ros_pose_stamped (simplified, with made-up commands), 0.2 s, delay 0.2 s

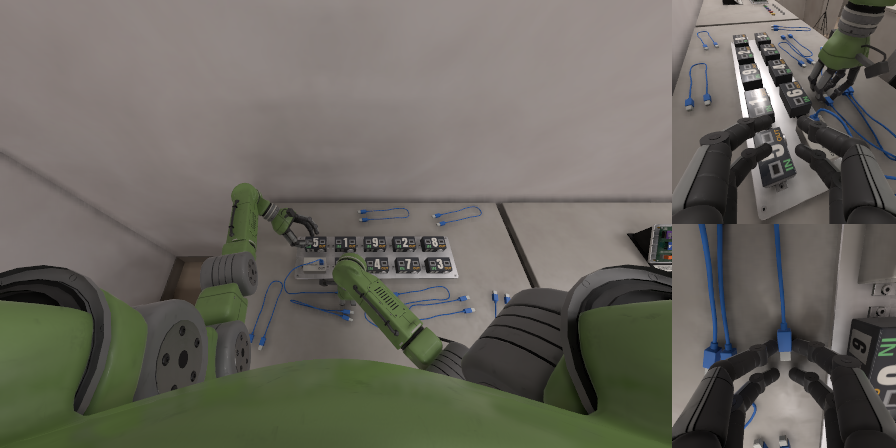R 283 -41 16, 0 -2 -100, 100 -2 0, 13, tips 18 -13 147, 18 16 147, -18 13 147, -18 -13 147. L 455 91 113, -29 -77 -57, -94 34 1, 27, tips 18 22 147, 18 -21 147, -18 -21 147, -18 21 147. Base. Head 0 60. Camera 99 0 840, 49 0 -87, 0 -100 0
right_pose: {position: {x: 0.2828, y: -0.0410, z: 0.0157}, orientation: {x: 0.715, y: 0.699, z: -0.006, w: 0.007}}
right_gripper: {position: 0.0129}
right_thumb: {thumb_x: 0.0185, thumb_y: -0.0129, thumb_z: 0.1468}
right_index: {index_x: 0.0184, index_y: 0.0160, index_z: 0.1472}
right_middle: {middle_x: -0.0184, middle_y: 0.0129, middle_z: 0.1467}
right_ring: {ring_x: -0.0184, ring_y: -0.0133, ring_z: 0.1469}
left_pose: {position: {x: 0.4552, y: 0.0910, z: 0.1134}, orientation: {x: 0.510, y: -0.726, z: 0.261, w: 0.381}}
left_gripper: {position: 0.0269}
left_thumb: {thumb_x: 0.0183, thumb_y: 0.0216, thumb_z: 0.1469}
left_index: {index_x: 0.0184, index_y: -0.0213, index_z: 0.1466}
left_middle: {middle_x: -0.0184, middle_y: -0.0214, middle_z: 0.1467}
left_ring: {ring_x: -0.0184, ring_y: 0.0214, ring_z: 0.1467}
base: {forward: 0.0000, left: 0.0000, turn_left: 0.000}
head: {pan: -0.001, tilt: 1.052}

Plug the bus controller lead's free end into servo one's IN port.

right_pose: {position: {x: 0.2817, y: -0.0415, z: 0.0141}, orientation: {x: 0.715, y: 0.699, z: -0.009, w: 0.007}}
right_gripper: {position: 0.0124}
right_thumb: {thumb_x: 0.0184, thumb_y: -0.0140, thumb_z: 0.1468}
right_index: {index_x: 0.0184, index_y: 0.0151, index_z: 0.1470}
right_middle: {middle_x: -0.0184, middle_y: 0.0052, middle_z: 0.1468}
right_ring: {ring_x: -0.0184, ring_y: -0.0043, ring_z: 0.1470}
left_pose: {position: {x: 0.4553, y: 0.0911, z: 0.1133}, orientation: {x: 0.510, y: -0.726, z: 0.260, w: 0.381}}
left_gripper: {position: 0.0271}
left_thumb: {thumb_x: 0.0183, thumb_y: 0.0209, thumb_z: 0.1469}
left_index: {index_x: 0.0184, index_y: -0.0214, index_z: 0.1465}
left_middle: {middle_x: -0.0184, middle_y: -0.0215, middle_z: 0.1467}
left_ring: {ring_x: -0.0184, ring_y: 0.0215, ring_z: 0.1467}
base: {forward: 0.0001, left: -0.0001, turn_left: 0.000}
head: {pan: -0.003, tilt: 1.053}
